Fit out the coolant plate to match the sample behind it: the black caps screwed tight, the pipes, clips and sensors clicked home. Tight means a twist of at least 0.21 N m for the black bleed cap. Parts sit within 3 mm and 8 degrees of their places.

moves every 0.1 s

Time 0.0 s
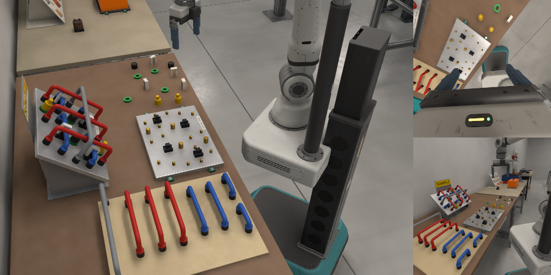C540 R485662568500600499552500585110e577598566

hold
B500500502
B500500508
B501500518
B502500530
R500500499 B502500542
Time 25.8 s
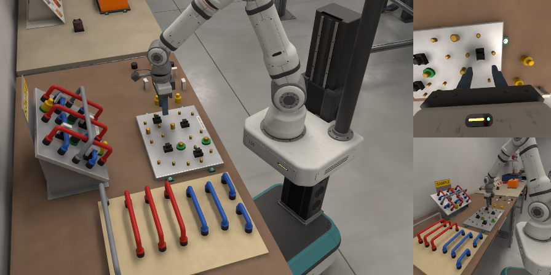C540 R462726560500600499468501595044e530606554

R476501555
R476501555
R475502555
R475502555
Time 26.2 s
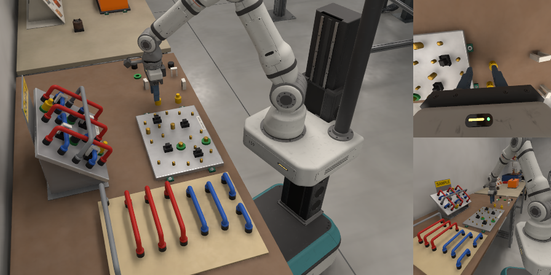C540 R451726583500600499468501595044e522611564

R476501555
R476501555
R476502555
R476502555
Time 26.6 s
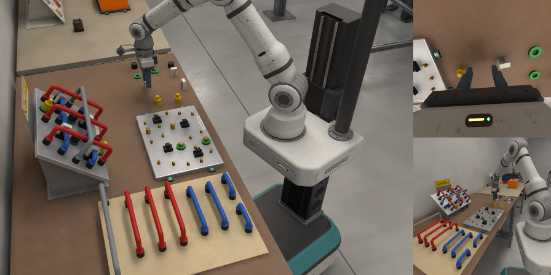C540 R441727605500600499468501595044e513620575

R476501554
R476501554500500500500
R476503553
R478507549
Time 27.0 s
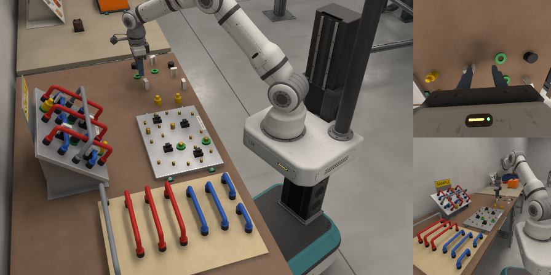C540 R431727627500600499468501595044e505632587

R485513534
R492518517
R497517505
R499513501
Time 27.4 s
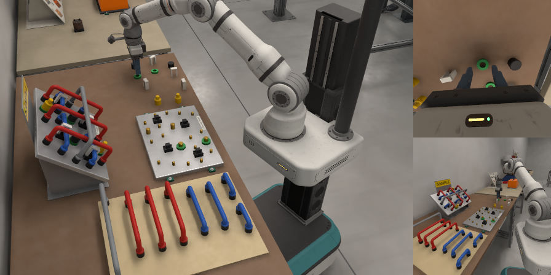C540 R426734637500600499468501595044e500641593

R500507500
hold
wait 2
R500500500
R500503500
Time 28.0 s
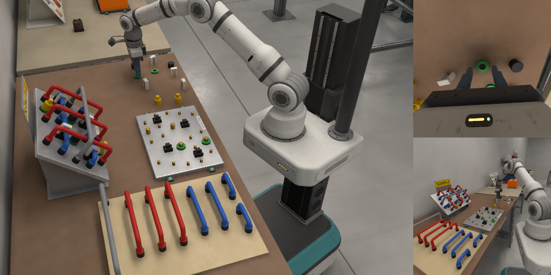C540 R426735637500600499468501595044e500642593

R499507500
R499510500
R499510500
R500508500
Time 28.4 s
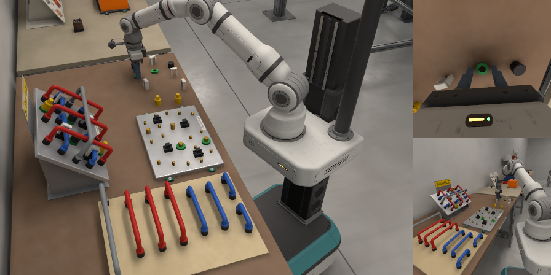C540 R426739637500600499468501595044e499643594

hold
hold
R500500500500500500484
hold
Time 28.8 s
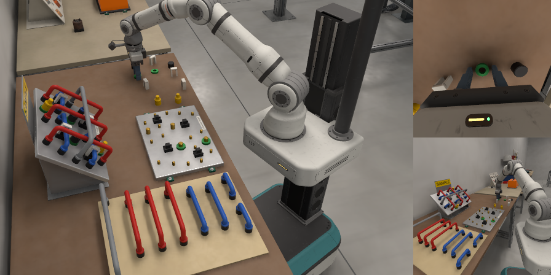C540 R426740637500600499468501595044e498644594

R500500500
hold
hold
hold
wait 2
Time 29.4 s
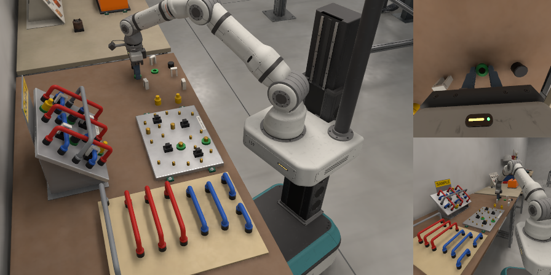C540 R426740637500600499468501595029e498644594

R501492499
R502483496
R508474483
R515473470
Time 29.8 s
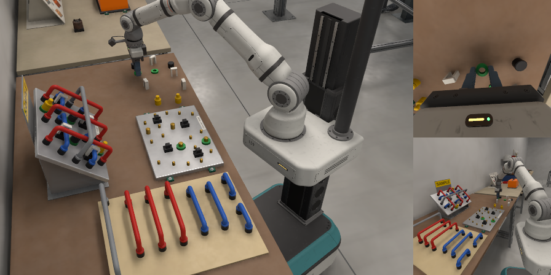C540 R428733632500600499468501595029e501639592

R520477459
R522485454
R523492451
R524494450
